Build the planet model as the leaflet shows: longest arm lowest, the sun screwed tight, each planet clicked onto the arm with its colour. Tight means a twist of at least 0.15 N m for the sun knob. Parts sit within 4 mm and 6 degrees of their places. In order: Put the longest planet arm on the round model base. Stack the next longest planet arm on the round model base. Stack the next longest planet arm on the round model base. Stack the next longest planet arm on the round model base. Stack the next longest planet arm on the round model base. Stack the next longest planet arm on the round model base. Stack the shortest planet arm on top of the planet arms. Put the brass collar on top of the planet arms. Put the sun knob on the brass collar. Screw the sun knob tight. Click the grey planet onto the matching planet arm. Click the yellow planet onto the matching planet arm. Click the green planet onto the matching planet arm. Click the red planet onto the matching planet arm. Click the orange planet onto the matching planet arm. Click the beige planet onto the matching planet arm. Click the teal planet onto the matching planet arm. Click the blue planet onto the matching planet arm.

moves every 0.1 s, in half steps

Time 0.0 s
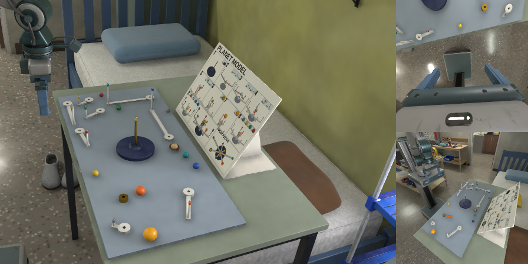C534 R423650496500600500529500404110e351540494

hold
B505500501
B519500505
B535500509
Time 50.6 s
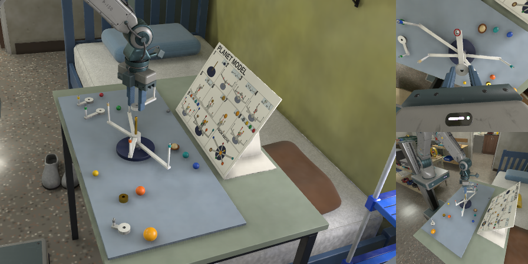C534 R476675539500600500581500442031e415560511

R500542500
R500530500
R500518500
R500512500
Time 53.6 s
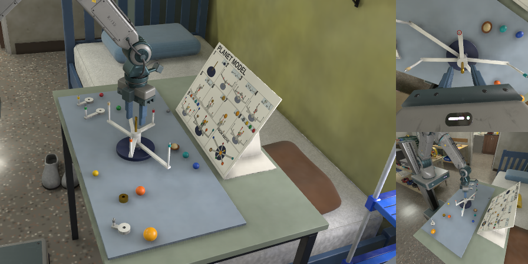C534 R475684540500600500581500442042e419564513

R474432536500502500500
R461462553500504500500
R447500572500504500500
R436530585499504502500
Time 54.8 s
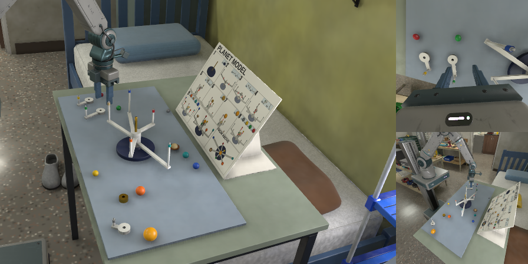C534 R441699587500600500575500434050e409570546

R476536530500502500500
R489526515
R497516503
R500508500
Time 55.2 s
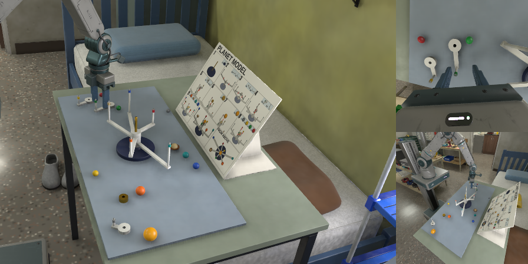C534 R437705592500600500575500434050e409574551

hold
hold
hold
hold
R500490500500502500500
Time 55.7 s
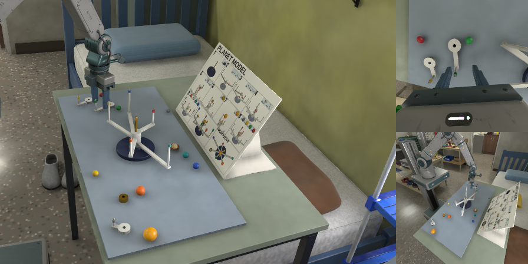C534 R438706591500600500575500434050e409574551

R503482505500506500500
R509484517500518500500
R518494531500530500500
R524506545500546500500
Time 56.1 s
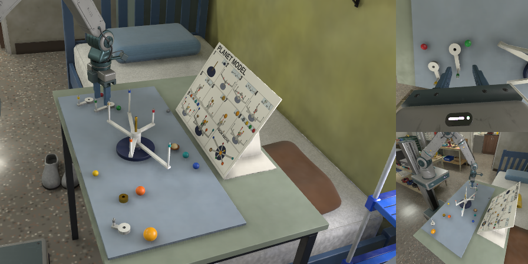C534 R439703595500600500566500425050e408574552

R526514552500552500500
R523514542500544500500
R515508527500528500500
R507502512501514498500
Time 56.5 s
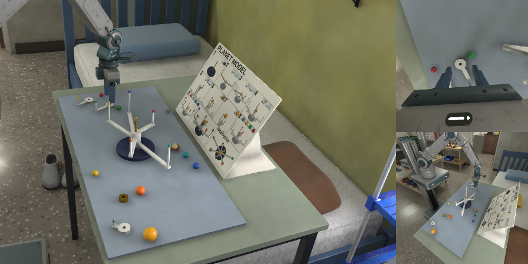C534 R444706603499600500541500409050e408580559

hold
R501502502
R502500501
hold
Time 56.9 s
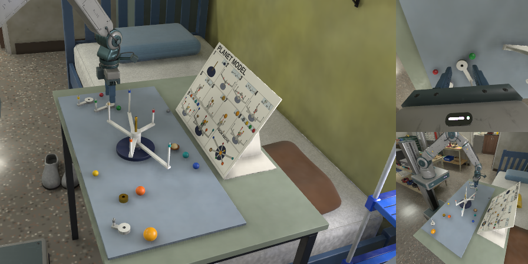C534 R444706604500600500539500408050e407581560

hold
hold
R500506500
R498514499
R498526499
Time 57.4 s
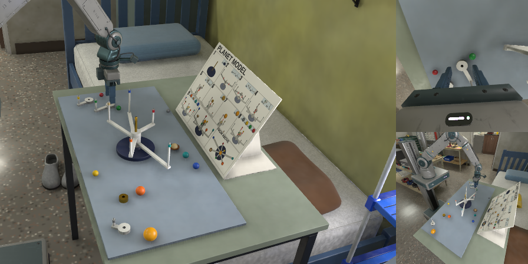C534 R444707604500600500540500408050e408581560

R499534498
R499530498
R500518500
R500508500
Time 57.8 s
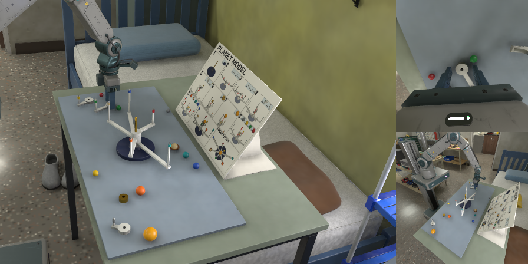C534 R444713604500600500540500408050e409585562

R500504500
R500502500
R500500500500502500460
R500500500500502500460
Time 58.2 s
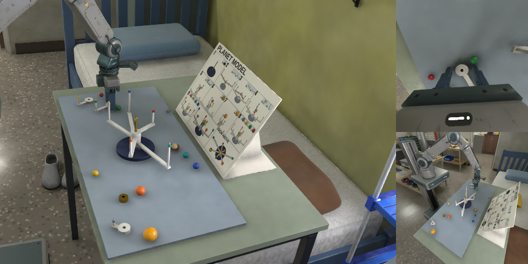C534 R444713604500600500539500408048e409585562

R500500500500500500460
R500500500500500500490
R500500500500500500490
R500500500500500500490
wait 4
R500488500
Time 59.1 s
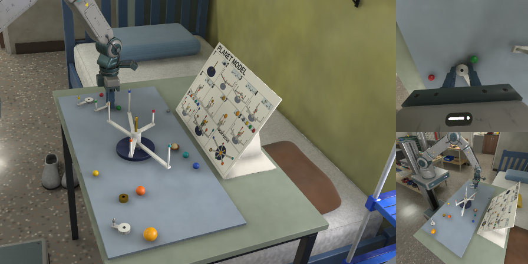C534 R444713604500600500539500408029e409585562

R501474498
R502452494502502501500
R506434487500506500500
R516422467500514500500
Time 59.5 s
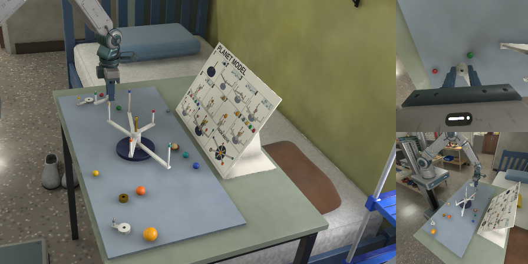C534 R445702602500600500536500407029e407579559

R527422446499524502500
R540432418499536502500
R549442402500544500500
R553448395500546500500
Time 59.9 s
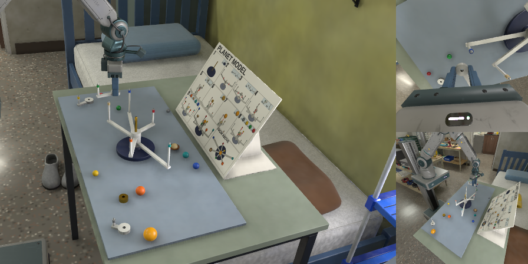C534 R453689585500600501511501401029e406568548

R553448395500544500500
R553448393498536501500
R553448393498528499500
R553448393500518500500
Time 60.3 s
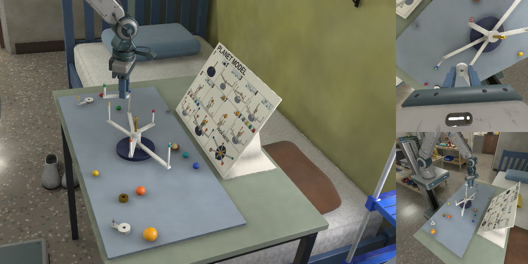C534 R464678563500600500487500401029e406561536

R553448395500510500500
R548452404
R542460417
R532472435
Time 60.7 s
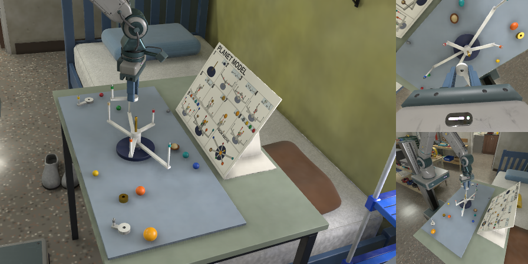C534 R473669544500600500484500401029e406557525

R525486453
R514502473
R505512489500502500500
R501512498
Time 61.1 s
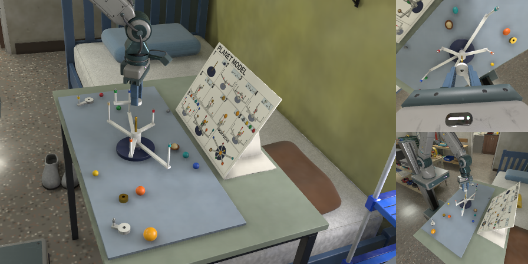C534 R476670539500600500484500401029e408557522

R500508500
hold
hold
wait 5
R500510500
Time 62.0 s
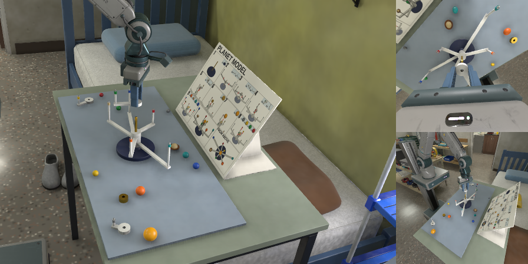C534 R476670539500600500484500401029e408558522

R500522500500498500500
R500540500
R501548498
R499544498
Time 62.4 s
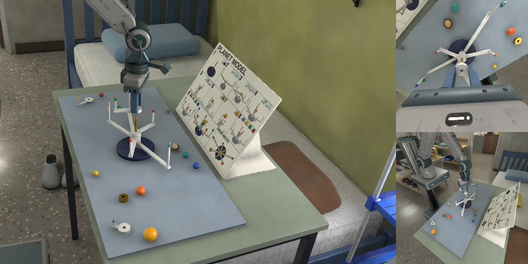C534 R476677539500600500484500401029e412561523

R500530500
R500520500
R500514500
hold
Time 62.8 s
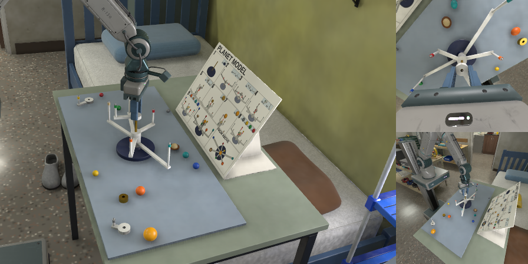C534 R476682539500600500485500401029e414563524

hold
hold
R500508500
R500518500
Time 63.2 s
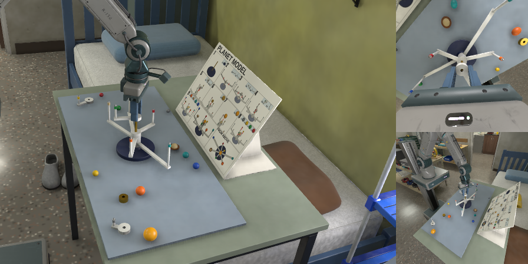C534 R476684539500600500484500401029e414563524

R500536500
R501546498
R501548498
R501540498
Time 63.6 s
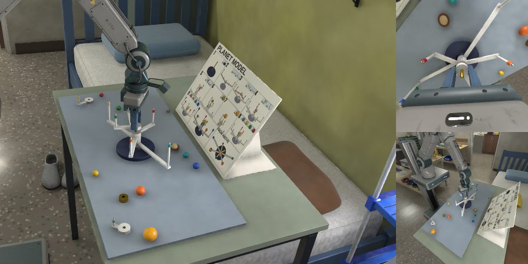C534 R476692539500600500485500401029e419567526

R500526500
R500516500
hold
hold
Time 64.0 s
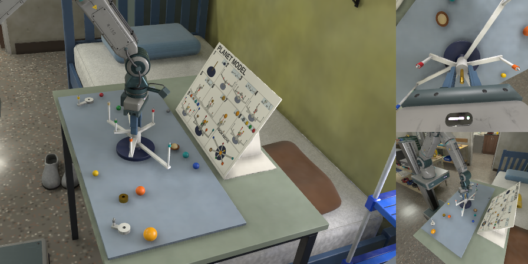C534 R476695539500600500485500401029e421569526

hold
R501502498500500500514
R501502498500500500513
hold
hold
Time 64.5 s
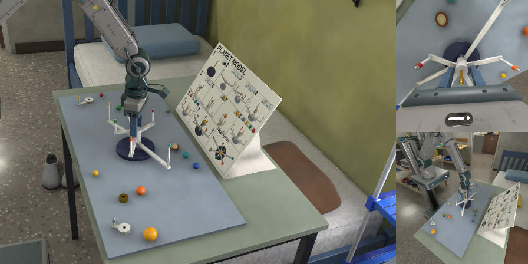C534 R476695539500600500484500401042e421569526

hold
hold
R500488500
R498476501
R498454501
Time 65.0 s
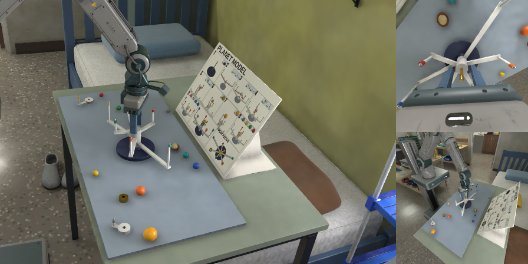C534 R476692539500600500485500401042e420568526

R497436503
R492422512500496500500
R480422525500494500508
R465440548499488502500
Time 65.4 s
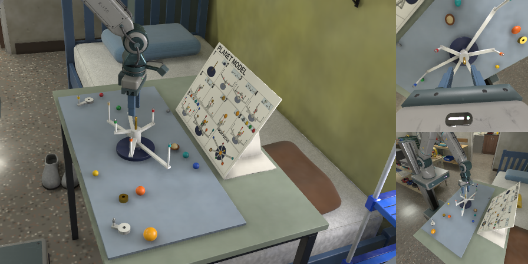C534 R473677543500600500487500401050e411560524

R451464566499484502500
R440494582500480500500
R430514592500478500500
R425526596500476500500
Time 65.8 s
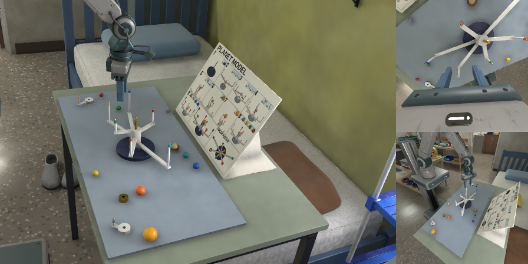C534 R460676560500600500502500400050e404557530

R424530600500476500500
R426530599500476500500
R426530599500476500500
R426528599500476500500
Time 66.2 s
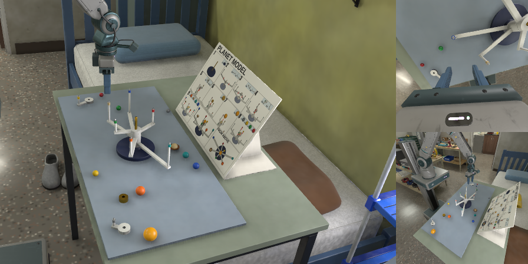C534 R445683581500600500519500402050e400559540

R424528598500476500500
R424530598500476500500
R429532597502476501500
R437544583502480501500
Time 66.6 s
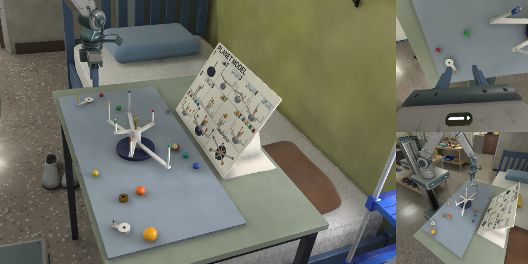C534 R430689601500600500535500406050e396564551

R449558566500484500500
R466570542500490500500
R482570524502494501500
R493552508
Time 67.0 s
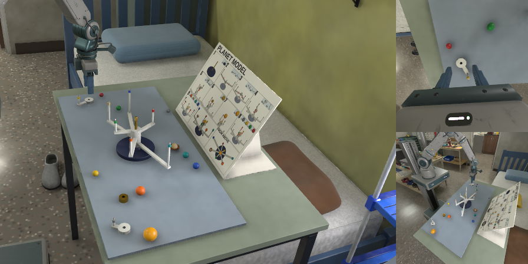C534 R424703609500600500541500409050e396573562

R498532501
R500514500500500500500
R500506500
hold
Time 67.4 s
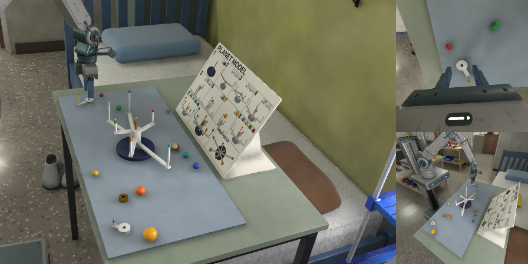C534 R424706609500600500541500409050e397576564

hold
hold
R501506498
R500516500
R500528500
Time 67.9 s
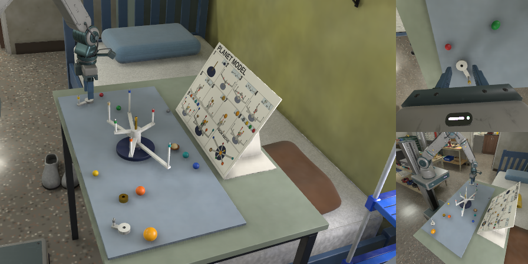C534 R424707609500600500541500409050e397577564

R500534500
R500528500
R498520499
hold
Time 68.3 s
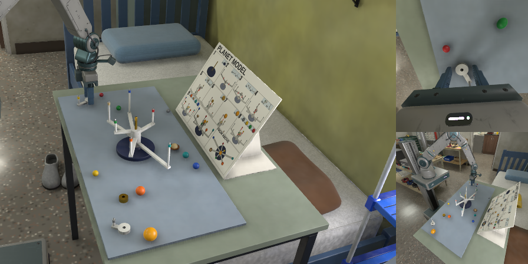C534 R423713609500600500541500409050e399581567

R500504500
hold
R500500500500500500460
R500500500500500500460
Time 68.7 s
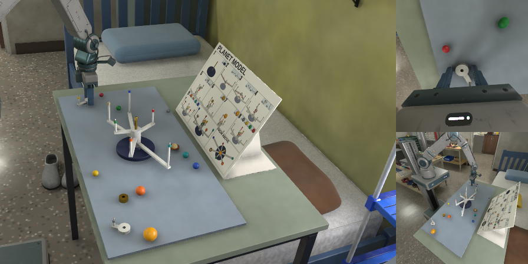C534 R423713609500600500541500409032e399581567

R500500500500500500468
hold
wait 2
R500488500
R501474498
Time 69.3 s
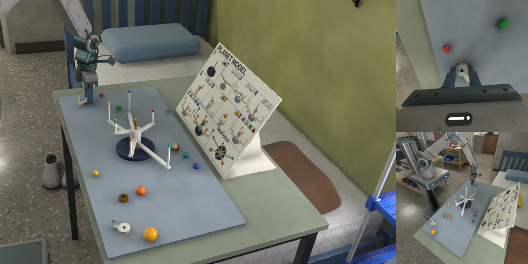C534 R423712609500600500541500409029e398581567

R504450495500496500500
R510432488500488500500
R524424470500472500500
R537428446500452500500
